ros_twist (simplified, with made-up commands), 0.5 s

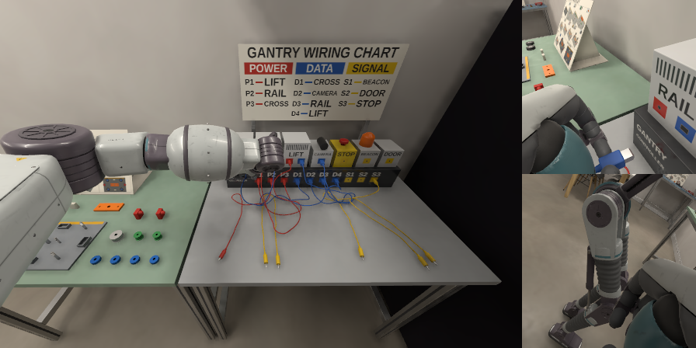R -24 -471 12, -4 0 -100, 2 100 0, 12, tips 24 36 133, 26 81 136, 8 54 93. L 784 67 146, 43 -9 -90, -18 -98 2, 3, tips 28 -40 133, 27 -72 136, 9 -56 78. Base. Head 0 37. Camera 204 0 605, 80 0 -60, 0 -100 0

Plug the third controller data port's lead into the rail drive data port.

right_twist: {linear: {x: 0.000, y: 0.000, z: 0.000}, angular: {x: 0.00, y: 0.00, z: 0.00}}
right_gripper: {position: 0.011}
right_thumb: {thumb_x: 0.000, thumb_y: 0.000, thumb_z: 0.000}
right_index: {index_x: 0.000, index_y: 0.000, index_z: 0.000}
right_middle: {middle_x: 0.000, middle_y: 0.000, middle_z: 0.000}
left_twist: {linear: {x: 0.110, y: 0.001, z: -0.014}, angular: {x: 0.01, y: 0.00, z: 0.31}}
left_gripper: {position: 0.000}
left_thumb: {thumb_x: 0.000, thumb_y: 0.000, thumb_z: 0.000}
left_index: {index_x: 0.000, index_y: 0.000, index_z: 0.000}
left_middle: {middle_x: 0.000, middle_y: 0.000, middle_z: 0.000}
cmd_vel: {linear: {x: 0.000, y: 0.000}, angular: {z: 0.000}}
head: {pan: 0.00, tilt: 0.00}
